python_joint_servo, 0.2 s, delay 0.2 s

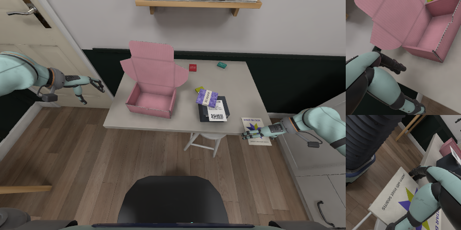R joints 2 74 -4 101 134 -86 -60, 361 -395 754, 0 0 -100, 3 100 0, 81, tips 13 -26 94, 18 105 94, 3 105 95. L joints 38 93 -26 115 109 -58 15, 490 327 909, -1 0 -100, -82 58 1, 70, tips 13 3 104, 18 -78 107, 3 -82 105. Torso joints 176. Base. Head 0 47. Camera 179 0 1276, 51 0 -86, 0 -100 0
right.servo_j([0.040, 1.288, -0.074, 1.767, 2.338, -1.506, -1.039])
right.gripper.move(0.081)
right.move_thumb(0.013, -0.026, 0.094)
right.move_index(0.018, 0.105, 0.094)
right.move_middle(0.003, 0.105, 0.095)
left.servo_j([0.658, 1.622, -0.454, 2.006, 1.897, -1.016, 0.255])
left.gripper.move(0.070)
left.move_thumb(0.013, 0.003, 0.104)
left.move_index(0.018, -0.078, 0.107)
left.move_middle(0.003, -0.082, 0.105)
torso.move(0.176)
base.move(0.000, 0.000, 0.000)
head.move(0.002, 0.821)

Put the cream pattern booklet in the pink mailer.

right.servo_j([0.039, 1.286, -0.074, 1.762, 2.339, -1.508, -1.043])
right.move_index(0.018, 0.103, 0.095)
right.move_middle(0.003, 0.105, 0.096)
left.move_thumb(0.013, 0.002, 0.104)
left.move_index(0.018, -0.082, 0.105)
head.move(0.005, 0.821)
